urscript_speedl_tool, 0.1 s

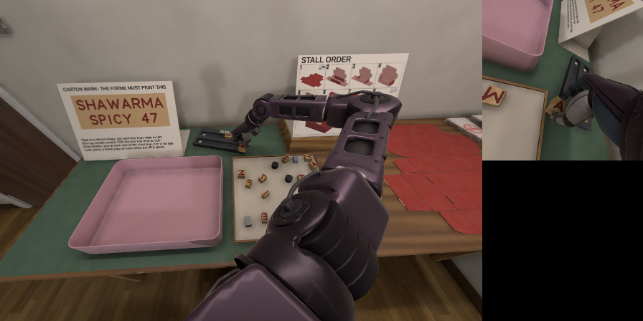R 4 452 475, 12 99 -6, -91 13 40, 14, tips 13 20 104, 13 55 105, 6 38 53, -8 35 47, -19 35 43. Base. Head -49 49. Camera 523, 0 75 66, 100 0 0

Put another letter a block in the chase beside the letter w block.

speedl(in_tool([-0.045, 0.127, -0.021, 0.11, 0.15, 1.23]), a=5)
rq_move(255)
set_thumb([0.000, 0.000, 0.000])
set_index([0.000, 0.000, 0.000])
set_middle([0.000, 0.000, 0.000])
set_ring([0.000, 0.000, 0.000])
set_little([0.000, 0.000, 0.000])
set_base([0.000, 0.000, 0.00])
set_head([0.00, 0.00])
